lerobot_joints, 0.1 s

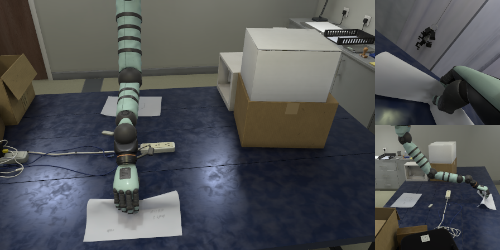R joints 10 29 59 -3 -37 0, 690 -89 281, 23 -3 -97, 97 -10 24, 0, tips 16 45 122, 21 58 125, 5 57 125, -11 53 122, -30 54 109. Torso joints 285. Base. Camera 1353 -99 1019, -81 22 -55, 25 97 2
{"j1.pos": 9.8, "j2.pos": 28.9, "j3.pos": 59.2, "j4.pos": -3.4, "j5.pos": -37.4, "j6.pos": -0.2, "grip.pos": 0, "thumb_x.pos": 15.6, "thumb_y.pos": 44.5, "thumb_z.pos": 122.1, "index_x.pos": 21.4, "index_y.pos": 57.7, "index_z.pos": 124.7, "middle_x.pos": 5.0, "middle_y.pos": 57.0, "middle_z.pos": 124.7, "ring_x.pos": -11.3, "ring_y.pos": 53.2, "ring_z.pos": 121.7, "little_x.pos": -29.6, "little_y.pos": 54.2, "little_z.pos": 109.3, "t1.pos": 285.5, "forward.pos": 0.0, "left.pos": 0.0, "turn_left.pos": 0.0}

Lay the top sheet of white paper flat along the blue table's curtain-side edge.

{"j1.pos": 9.7, "j2.pos": 29.1, "j3.pos": 58.4, "j4.pos": -3.4, "j5.pos": -38.6, "j6.pos": -0.3, "grip.pos": 0, "thumb_x.pos": 16.5, "thumb_y.pos": 48.3, "thumb_z.pos": 120.9, "index_x.pos": 21.4, "index_y.pos": 54.7, "index_z.pos": 123.4, "middle_x.pos": 5.0, "middle_y.pos": 55.8, "middle_z.pos": 124.3, "ring_x.pos": -11.5, "ring_y.pos": 53.9, "ring_z.pos": 121.7, "little_x.pos": -29.8, "little_y.pos": 54.1, "little_z.pos": 109.4, "t1.pos": 285.5, "forward.pos": -0.3, "left.pos": 0.0, "turn_left.pos": 0.0}
